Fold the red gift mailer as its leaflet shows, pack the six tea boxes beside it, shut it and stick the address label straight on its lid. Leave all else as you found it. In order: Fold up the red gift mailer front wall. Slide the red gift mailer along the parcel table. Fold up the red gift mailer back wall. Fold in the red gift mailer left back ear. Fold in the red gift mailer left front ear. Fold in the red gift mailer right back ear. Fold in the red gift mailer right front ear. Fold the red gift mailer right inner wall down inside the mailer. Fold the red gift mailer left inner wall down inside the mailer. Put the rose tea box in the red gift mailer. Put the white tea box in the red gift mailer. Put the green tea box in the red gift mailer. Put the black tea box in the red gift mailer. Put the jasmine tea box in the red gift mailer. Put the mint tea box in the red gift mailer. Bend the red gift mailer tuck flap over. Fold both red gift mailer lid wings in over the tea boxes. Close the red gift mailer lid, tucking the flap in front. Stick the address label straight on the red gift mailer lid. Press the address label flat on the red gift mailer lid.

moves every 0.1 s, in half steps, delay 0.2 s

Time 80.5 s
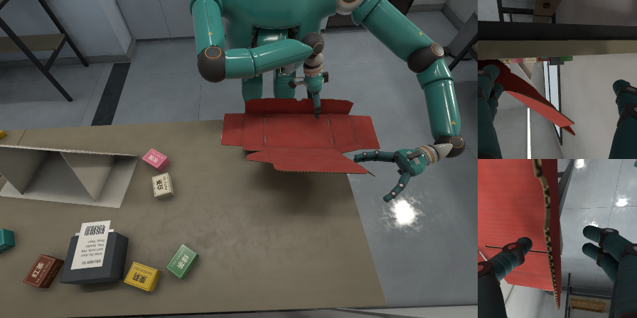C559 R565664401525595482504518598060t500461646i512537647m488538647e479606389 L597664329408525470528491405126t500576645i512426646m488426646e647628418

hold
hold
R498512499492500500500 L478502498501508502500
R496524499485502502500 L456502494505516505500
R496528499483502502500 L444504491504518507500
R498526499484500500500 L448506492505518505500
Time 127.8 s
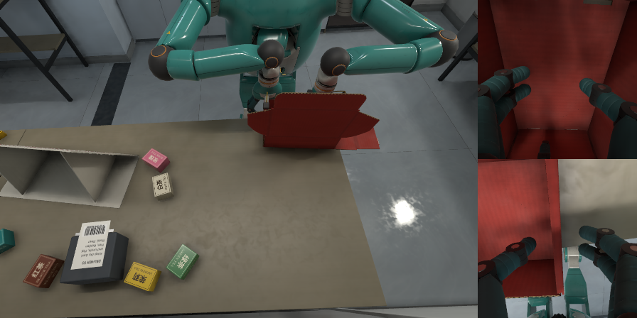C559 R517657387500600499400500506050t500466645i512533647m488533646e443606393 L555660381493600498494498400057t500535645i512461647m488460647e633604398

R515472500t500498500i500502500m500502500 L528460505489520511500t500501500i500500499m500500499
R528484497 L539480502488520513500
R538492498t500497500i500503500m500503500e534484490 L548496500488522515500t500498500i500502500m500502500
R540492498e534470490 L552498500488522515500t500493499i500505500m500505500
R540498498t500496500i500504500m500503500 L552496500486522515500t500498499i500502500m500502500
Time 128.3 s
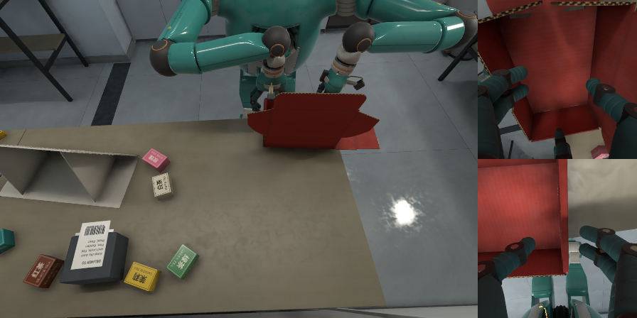C559 R521647387500600500400500506052t500465645i512534647m488534646e447602391 L562646382480597489478484404067t500543646i512458646m488458646e645598408

R536512495t500497500i500503500e533494492 L551498501486522515500t500493499i500506500m500506500
R537518493t500496500i500504500m500504500 L552498500486522515500t500501500i500501500m500501500
R539520494 L552498500488522515500
R533522494 L554500500486524515500
R518528496 L558510499486524515500i500499500
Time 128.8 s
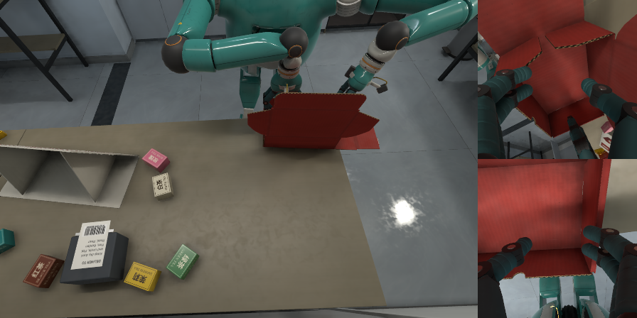C559 R531648386499600500400499506060t500461645i512538647m488537646e457598389 L575646382464591482461468414056t500537645i512463647m488463646e660589432

R509532498 L561516498486524515500
R505532497 L561518496483524516500
R505530497 L563518496483524516500
R507532498 L563520498483526516500
R507532498 L561520498483526516500
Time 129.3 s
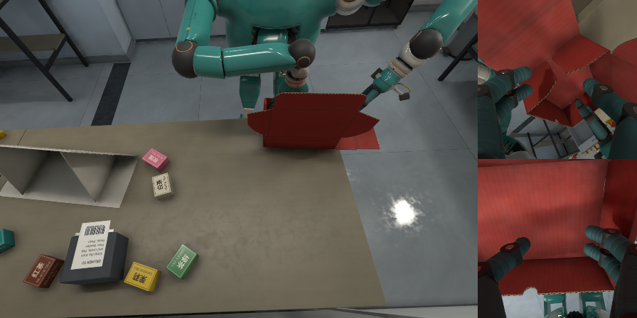C559 R536656385499600500400499506063t500459645i512540647m488540646e462602389 L591648382447582480450450429059t500539645i512462647m488462646e663574451

R507532496 L559520497483524516500
R505528497 L559526497483526516500
R502524501 L558540501481528516500
R500520500 L557552503481530518500
R500518500 L558556501481530518500
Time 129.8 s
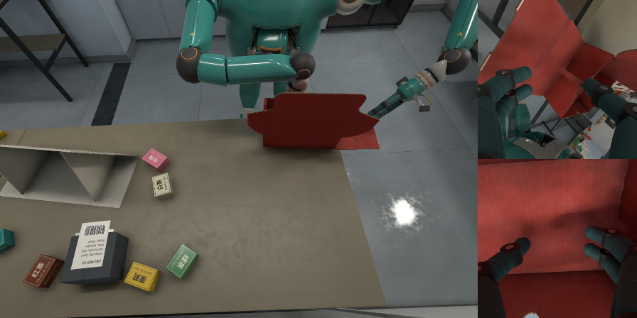C559 R538664384500600500400500506063t500459645i512540647m488540646e464607389 L608653381431570482445433450060t500539645i512462647m488462646e663573453

R500516500 L558554499481530518500
R500512500 L558554501483528518500
R500514500 L544558497483528518500e498578454
R500518500 L519562491483526516500
R500520500m500500501 L499564487483526516500
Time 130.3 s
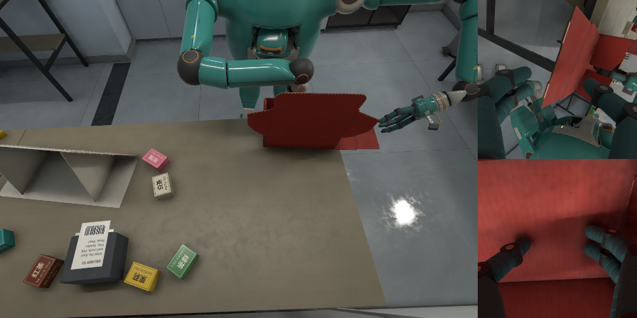C559 R538668384499600500400499506064t500459645i512540646m488540646e464609389 L622666382417556491448418476060t500539645i512462647m488462646e665589444

R498524499 L497566489483526516500
R498526499i500499501 L496552491489518511500
Rt500498501 L498524493495508505500
hold
Ri500498501
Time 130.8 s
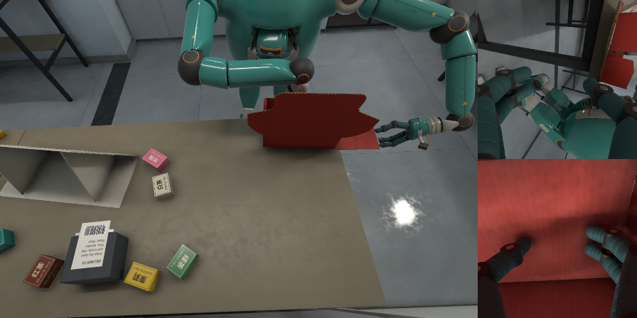C559 R538668384499600500400499506064t500460645i512541646m488541646e464609389 L625683380409540506460409502060t500539645i512462647m488462646e660613432

Rt500497501
hold
Rm500499502
Ri500498502 L501500496
Rm500499502
Rt500497502m500499502
Rt500496501i500498501
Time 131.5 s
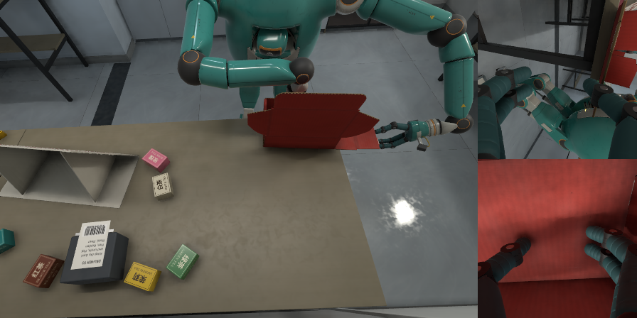C559 R538668384499600500400499506064t500460645i512541646m488540646e464609389 L625684380409540506460409503060t500539645i512462647m488462646e660613431

Rt500496501
L499502498
Rm500499501 L486506498
L471508500
Rt500495500i500498500 L465510501
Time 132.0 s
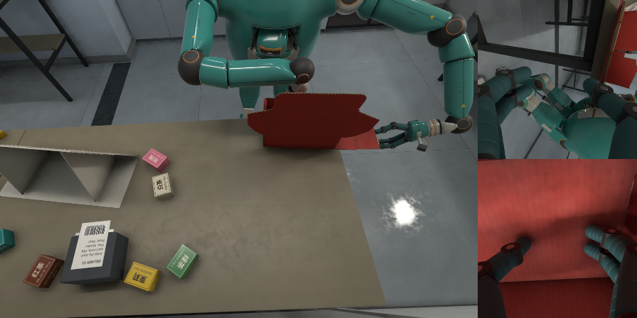C559 R538668384499600500400499506063t500460646i512540647m488540647e464609389 L624684380409540506460409503060t500539645i512462647m488462646e660613431

L467506499
Ri500498500m500499500 L480484499
L495456497t500501500i500499500m500499500
L501440498499500496500
L498436499500500492500t500503500i500498500m500498500
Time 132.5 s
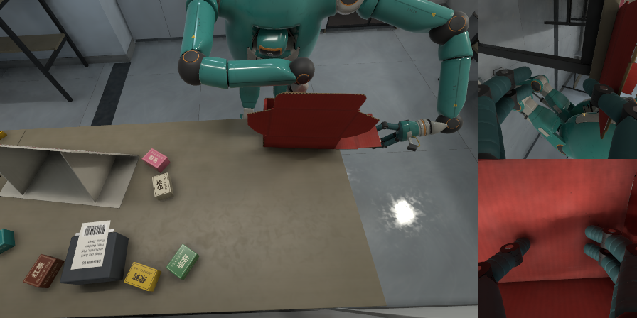C559 R538668384499600500400499506064t500459645i512540647m488540647e464609389 L617684380409540506460408503060t500539645i512462647m488462646e661612432

L490434499499500487500
Rm500500501 L484434500500500484500t500504500i500498500m500498500
L484444498500500484500
Rt500495501 L484456498498500485500t500504500i500498500m500498500
L482460497498500485500
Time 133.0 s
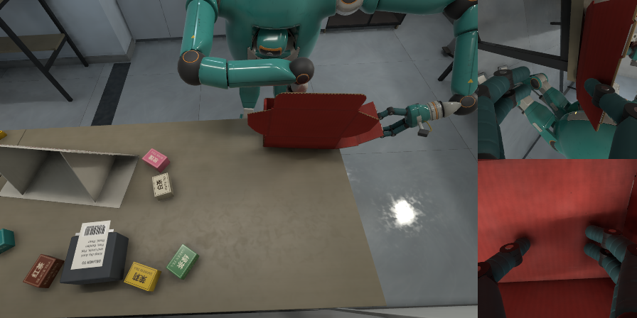C559 R538668384499600500400499506064t500459645i512540646m488540646e464609389 L615665381414551506450414503064t500541645i512460646m488461646e664595438

L482462499500500485500t500504501i500498500m500498500
L479466501500500485500t500504501
L475468500500500484500i500498500m500498500
L473470499500500484500t500503500
L473472499500500485500t500503500i500498500m500498500
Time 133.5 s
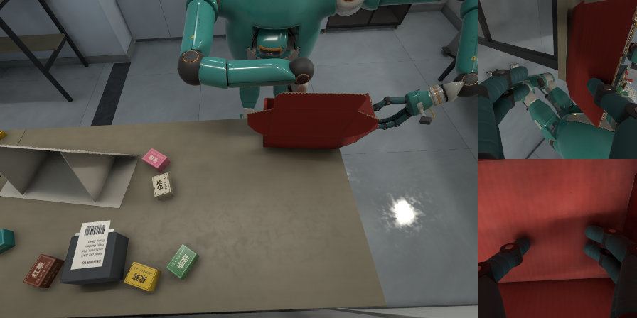C559 R538668384499600500400499506064t500459645i512540646m488540646e464609389 L609654381422563505437422504069t500544646i512458646m488459646e664585443

Rt500495501 L475474500499500487500
Ri500498501 L475478500499500487500
L476480498500500485500
Rm500500502 L473482499500502485500t500502499
L463480498498502483500
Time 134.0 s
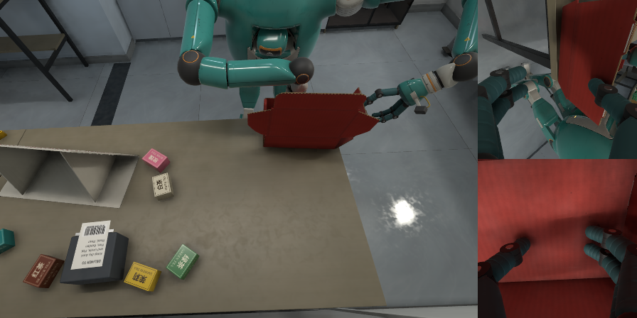C559 R538668384499600500400499506064t500459645i512540646m488540646e464609389 L602647381432573504427432505072t500546646i512457646m488457646e664580446

L456480501499500481500
Rm500501501 L463484500500500485500
L475490500498500491500t500501500
L480496499500500494500
L482496499500500494500e497498487
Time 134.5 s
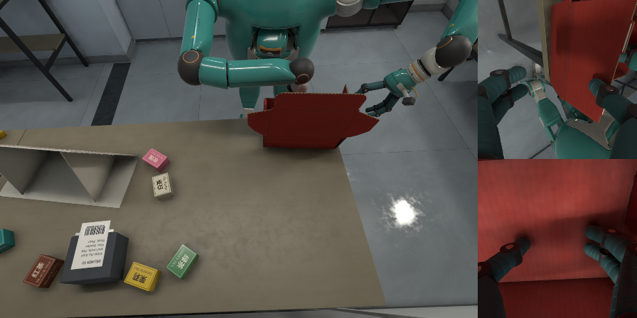C559 R538668384499600500400499506064t500459646i512540647m488540647e464609389 L594643382443582504418443506072t500546645i512457646m488457646e663580443

L488498499
Lt500500501
hold
hold
L488500497501500498500
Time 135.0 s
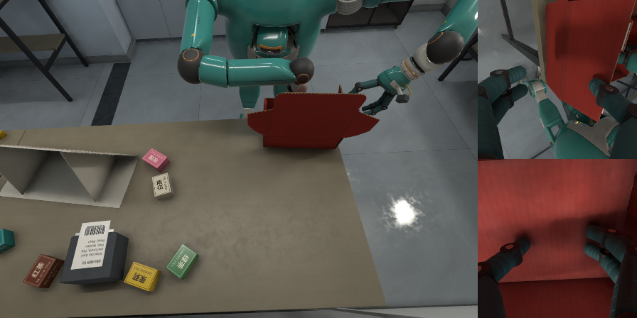C559 R538668384499600500400499506064t500459646i512540647m488540647e464608390 L590642382447585503416447506072t500546646i512457646m488457646e662580441

L478500498501500496500t500500499
Rt500494500 L473502499500500494500
Rm500502501 L473502499t500500499
Ri500499500 L475504500499500496500
L473506499500500494500
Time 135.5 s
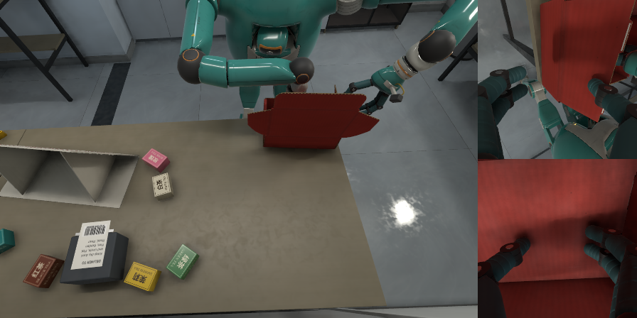C559 R538668384499600500400499506064t500459645i512540647m488540647e464608390 L586642382449586503414449506071t500545645i512457646m488457646e662581438

L475508500500500492500
Rt500494501 L476510498500500492500t500503501
L478512498500500492500e488506474
L479516501501500490500
L481516501501500490500t500503500
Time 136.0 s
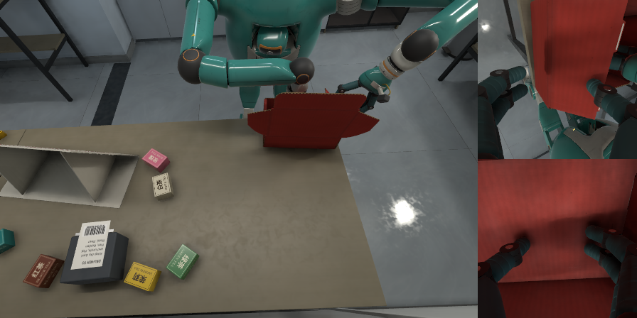C559 R538668384499600500400499506064t500459645i512540646m488540646e464608390 L579643383455589503411455506070t500544645i512457646m488457646e660584432

L482516499499500487500t500503500
L484518498499500487500
L488518499499500487500
L490520499500500485500
Ri500498501 L490520497500500485500t500501500i500501500m500501500
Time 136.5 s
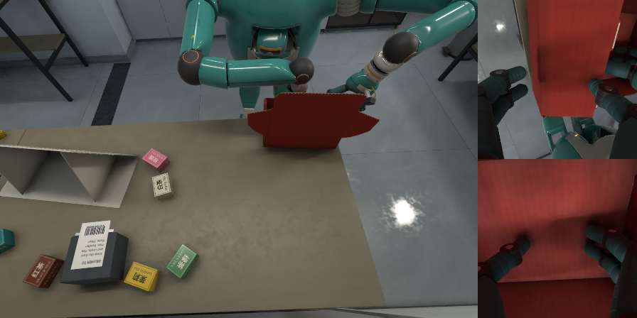C559 R538668384499600500400499506064t500459645i512540646m488540646e464609389 L574647383465594502407465506072t500546645i512457646m488457646e657587425

L490518497499500487500t500496500i500503500m500504500
Rt500495501 L492518498499500487500t500491500i500506500m500506500
L494518498499500487500t500487499i500509500m500509500
L497520497499500487500t500487498i500510499m500509499
Ri500499501 L499520498499500489500t500501500i500499500m500499500
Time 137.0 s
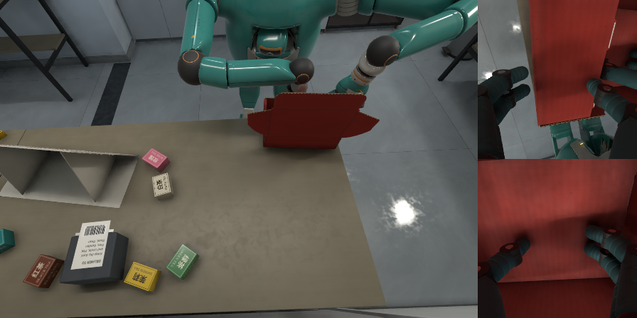C559 R538668384499600500400499506064t500459645i512540646m488540646e464609389 L572652383477597501403477507065t500542645i512460646m488461646e652590417

L499518498500500492500t500502501i500498501m500498501
L498518499501500490500i500497501m500497501
L497518497501500490500i500501500m500500501
Rt500495501 L499518498500500492500t500495499i500505499m500505499
L501518498498500493500t500488498i500510498m500510498
